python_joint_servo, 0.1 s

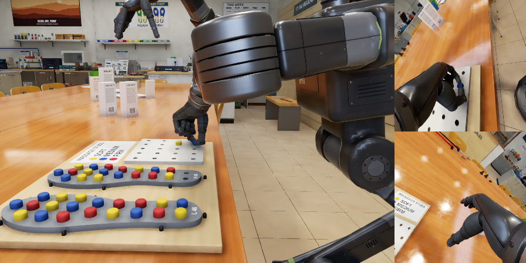R joints 112 27 -64 86 -113 102 -129, 583 -118 323, 0 0 -100, 100 0 0, 96, tips 15 -12 123, 21 106 124, 4 106 125, -13 107 122, -28 104 102. L joints 90 40 -94 126 57 -55 37, 399 21 19, 0 0 -100, -54 84 0, 4, tips 18 -33 106, 19 -60 108, 6 -45 63, -10 -42 56, -22 -41 51. Torso joints 180. Camera 346 770 230, 6 -97 -22, -100 -6 1
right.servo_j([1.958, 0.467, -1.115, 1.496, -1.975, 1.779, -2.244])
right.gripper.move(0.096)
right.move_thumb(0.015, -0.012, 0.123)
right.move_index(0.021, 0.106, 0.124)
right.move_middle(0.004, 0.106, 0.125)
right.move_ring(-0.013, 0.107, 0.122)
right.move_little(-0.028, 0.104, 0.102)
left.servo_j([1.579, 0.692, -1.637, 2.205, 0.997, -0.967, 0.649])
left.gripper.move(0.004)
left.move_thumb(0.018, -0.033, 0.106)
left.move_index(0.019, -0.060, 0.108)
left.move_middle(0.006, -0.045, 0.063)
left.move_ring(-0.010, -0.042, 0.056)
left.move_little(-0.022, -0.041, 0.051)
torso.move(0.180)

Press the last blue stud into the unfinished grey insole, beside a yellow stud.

left.servo_j([1.605, 0.692, -1.624, 2.216, 1.029, -0.982, 0.651])
left.gripper.move(0.000)
left.move_thumb(0.019, -0.040, 0.103)
left.move_index(0.019, -0.052, 0.105)
left.move_ring(-0.011, -0.042, 0.056)
left.move_little(-0.021, -0.041, 0.051)
